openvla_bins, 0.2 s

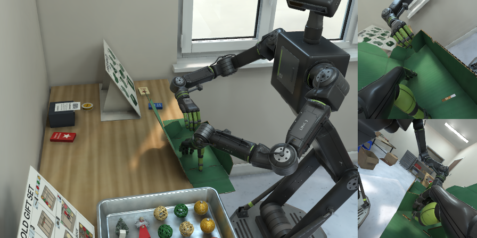R 74 38 1802, 14 98 13, 36 7 -93, 4, tips 15 37 124, 21 56 125, 4 57 126, -13 57 122, -28 60 109. L 65 168 1648, -4 86 52, 34 50 -80, 96, tips 15 13 123, 21 -105 124, 4 -109 123, -13 -108 121, -28 -105 101. Base. Camera 1791, 2 -86 -51

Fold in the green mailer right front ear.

130 129 126 131 125 128 13 128 128 128 128 128 128 128 128 128 128 128 128 128 128 128 128 128 128 128 128 128 255 128 128 128 128 128 128 128 128 128 128 128 128 128 128 128 128 128 128
